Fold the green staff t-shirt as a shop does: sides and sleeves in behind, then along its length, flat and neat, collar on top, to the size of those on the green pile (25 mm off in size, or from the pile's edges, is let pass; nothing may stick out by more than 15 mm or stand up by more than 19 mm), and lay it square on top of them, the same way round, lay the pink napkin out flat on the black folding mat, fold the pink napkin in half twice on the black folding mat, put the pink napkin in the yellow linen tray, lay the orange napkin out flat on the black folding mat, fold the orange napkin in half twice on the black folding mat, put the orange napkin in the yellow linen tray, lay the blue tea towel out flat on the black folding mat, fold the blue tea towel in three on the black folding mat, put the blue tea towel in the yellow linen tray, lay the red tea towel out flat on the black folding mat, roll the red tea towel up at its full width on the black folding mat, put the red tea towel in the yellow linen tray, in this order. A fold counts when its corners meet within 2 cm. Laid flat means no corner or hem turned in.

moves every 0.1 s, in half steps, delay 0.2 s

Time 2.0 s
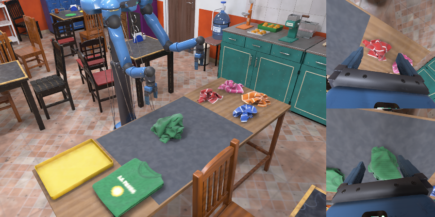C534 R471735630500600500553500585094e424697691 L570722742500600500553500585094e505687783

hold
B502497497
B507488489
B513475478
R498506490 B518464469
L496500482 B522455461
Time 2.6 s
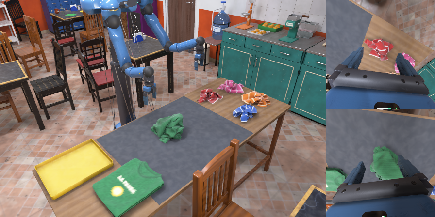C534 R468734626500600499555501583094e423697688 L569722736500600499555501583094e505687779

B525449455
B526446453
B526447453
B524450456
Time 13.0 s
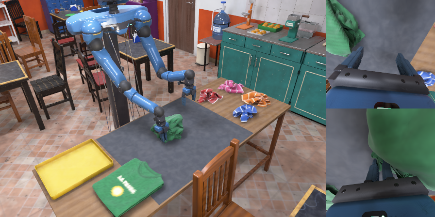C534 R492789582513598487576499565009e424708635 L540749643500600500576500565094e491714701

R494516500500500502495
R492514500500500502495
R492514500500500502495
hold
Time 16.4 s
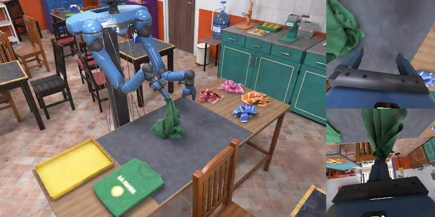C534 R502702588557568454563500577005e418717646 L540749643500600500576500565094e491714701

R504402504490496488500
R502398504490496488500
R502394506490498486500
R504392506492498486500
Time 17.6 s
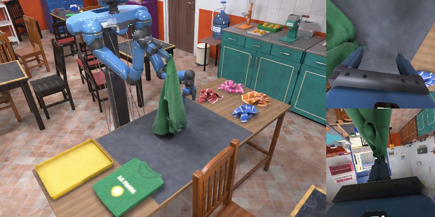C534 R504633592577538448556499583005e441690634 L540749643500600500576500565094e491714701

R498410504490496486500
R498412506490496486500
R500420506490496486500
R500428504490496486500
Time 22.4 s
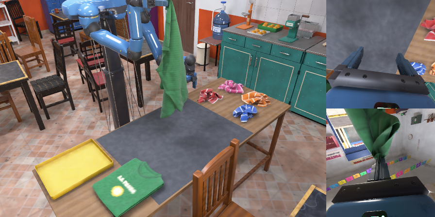C534 R505561595587500450550500587005e448641627 L540722643500600500576500565094e491687701

hold
hold
hold
hold
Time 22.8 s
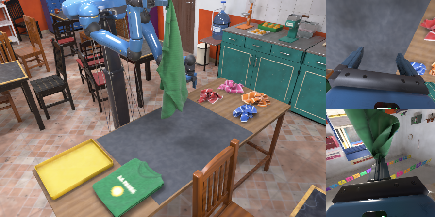C534 R505561594587500450550500587005e448641627 L540722643500600500576500565094e491687701

hold
hold
hold
hold
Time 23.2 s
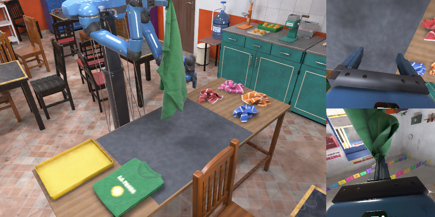C534 R505561594587500450550500587005e448641627 L540722643500600500576500565094e491687701

hold
hold
hold
hold
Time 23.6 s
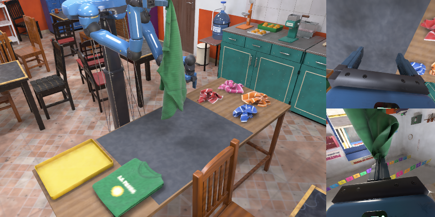C534 R505561594587500450550500587005e448641627 L540722643500600500576500565094e491687701

hold
R498496504 L510508488494498494494
R496492506 L518518476488498488500
R494488508 L520522470486498484500
R490484510 L523522468484496482504
R488478514 L525520466482496482500
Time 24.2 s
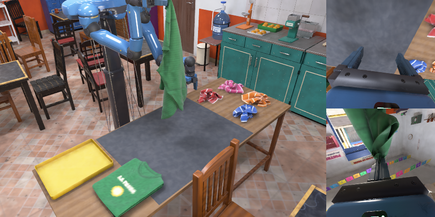C534 R504561595587500450550500587005e449640627 L543725640506600495575499566094e491688702

R486474516 L527518464482498480493
R486472518 L527516462480498480500
R484470520 L525514460478498480500
R482468520 L525512460478498478500
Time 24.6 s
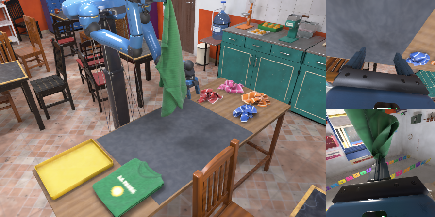C534 R502556598587500451549500587005e450636628 L549729632520596482574497568081e488689703

R480464522 L525510460476498476500
R478462524 L523508458476498478500
R478460524 L521504458474500478494
R480460524 L519498460472502476500
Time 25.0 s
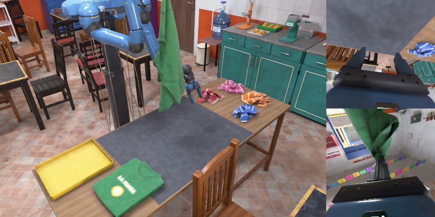C534 R498549602587500450550500587005e452629628 L554732623535588467572497570081e486691705

R480462524 L515494462474502476500
R480464526 L511490462472502478500
R482466526 L505488462470504478500
R482466522 L501484466470504478500
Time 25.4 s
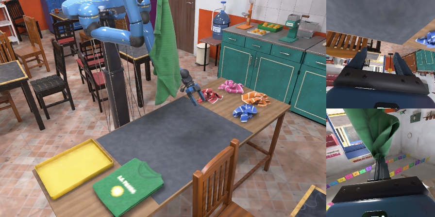C534 R494541608587500450550500587005e454620630 L558732614549573451572498569075e483693707

R482466518 L497478468470506478500
R484470518 L490476470470508478500
R486474516 L486474472470508478494
R488480514 L480474474470508480500
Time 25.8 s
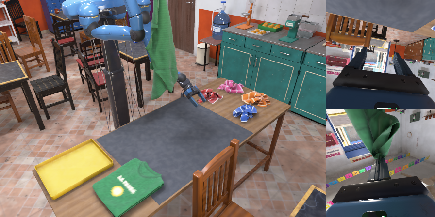C534 R490533612587500450550500587005e456612633 L558728606557551435575501566075e480695709

R490484512 L474472478470510480500
R492488508 L470470482470512480504
R494490506 L466470485470512482500
L462472489472512484500
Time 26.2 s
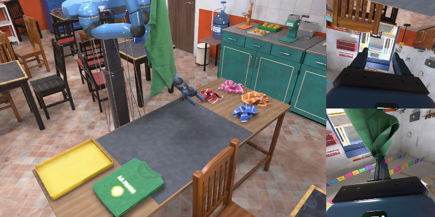C534 R487530615587500450550500587005e457606635 L553722600558526423580504560069e476697712

L460474491474512486493
L458474495474512486500
L452472499472514486500
L446474503472516486500
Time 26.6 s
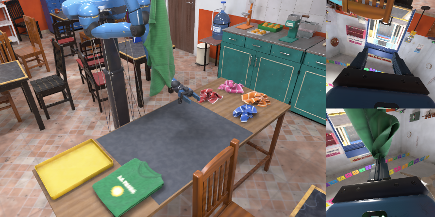C534 R487529615587500450550500587005e457605635 L545716598551502414586506552069e474699715

L442474507472518486500
L442472511472518488500
L442474515472518488494
L442476519474518488500
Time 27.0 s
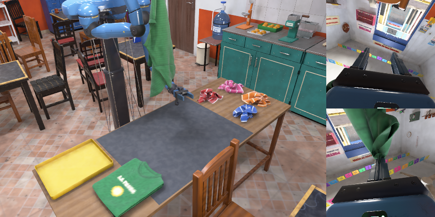C534 R487529615587500450550500587005e457605635 L533710599540479411592506540062e471700718

L442478523476518490500
L442480527476518490500
L444482529478516490500
L446484529478516492500
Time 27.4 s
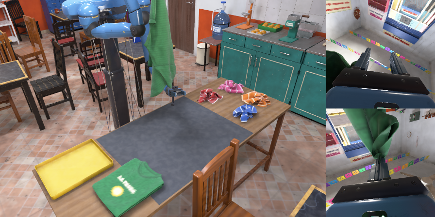C534 R487529615587500450550500587005e457605635 L520705604525459412597505526056e469701720

L446486529478516492500
L450488527482516494500
L454490527484516494500
L468492521488512496500
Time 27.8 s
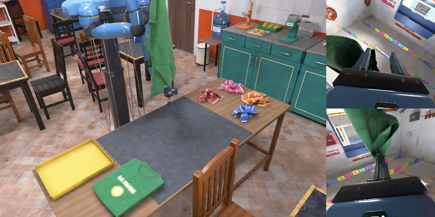C534 R487529615587500450550500587005e457605635 L508702611512444418599502513056e467702723

L486496510494504498500
hold
hold
hold
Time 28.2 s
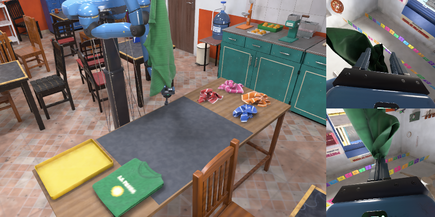C534 R487529615587500450550500587005e457605635 L503701614506439421600500507056e466702724

hold
hold
L498498500
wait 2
L500498500
L500494492
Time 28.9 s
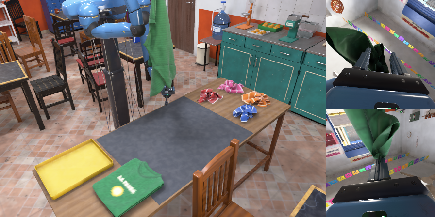C534 R487529615587500450550500587005e457605635 L503701614506439421600500507056e466702724

L502486484
L502476472
L505468462
L505464456
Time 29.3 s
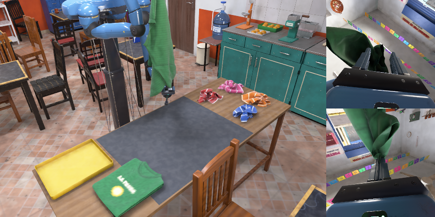C534 R487529615587500450550500587005e457605635 L503699611506439421600500507056e466702723

L503462452
L505462452
L505464456
L503472468
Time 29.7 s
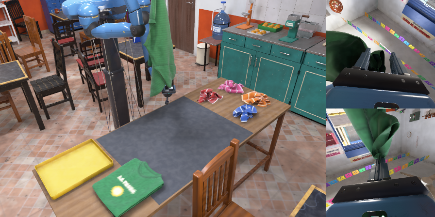C534 R487529615587500450550500587005e457605635 L504691601506438421600500507056e469700717

L502482480
L502490492
hold
hold
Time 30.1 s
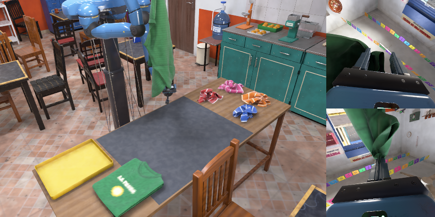C534 R487529615587500450550500587005e457605635 L505686595506438421600500507056e470698711

hold
hold
hold
hold
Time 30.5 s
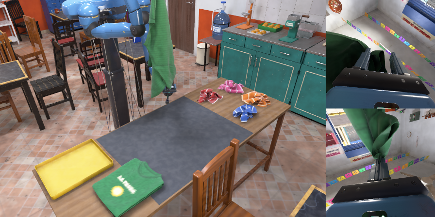C534 R487529615587500450550500587005e457605635 L505686595506439421600500507056e470698711

hold
hold
hold
hold
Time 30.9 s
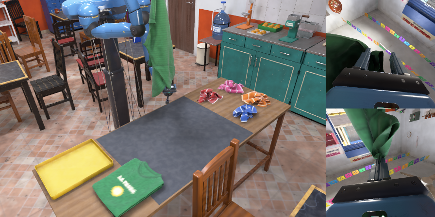C534 R487529615587500450550500587005e457605635 L505686595506439421600500507056e470698711

hold
hold
hold
L500500500500500500486
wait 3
L498498500500500500486
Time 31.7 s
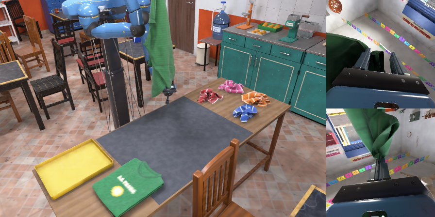C534 R487529615587500450550500587005e457605635 L505686595506439421600500507051e470698711

hold
hold
hold
L500500502500500500490
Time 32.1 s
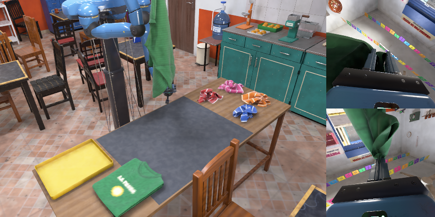C534 R487529615587500450550500587005e457605635 L505686595506439421600500507028e470698711

L500500502500500500490
L500498500500500500495
L500498500
hold
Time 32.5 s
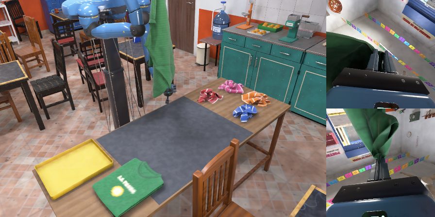C534 R487529615587500450550500587005e457605635 L505686595506439421600500507018e470698711

hold
L498500500500500500494
L498500500500500500494
hold
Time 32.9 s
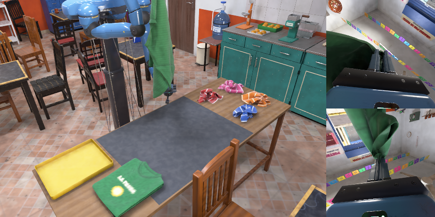C534 R487529615587500450550500587005e457605635 L505686595506439421600500507013e470698711

L500498502
hold
hold
L500500500
hold
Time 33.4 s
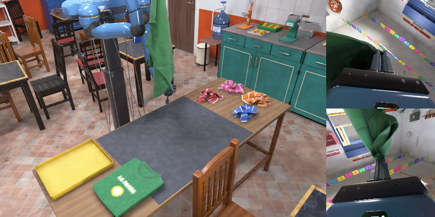C534 R487529615587500450550500587005e457605635 L505686595506439421600500507007e470698711

hold
hold
hold
hold
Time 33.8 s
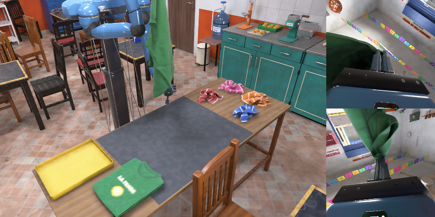C534 R487529615587500450550500587005e457605635 L505686595506439421600500507007e470698711

hold
hold
hold
hold
hold
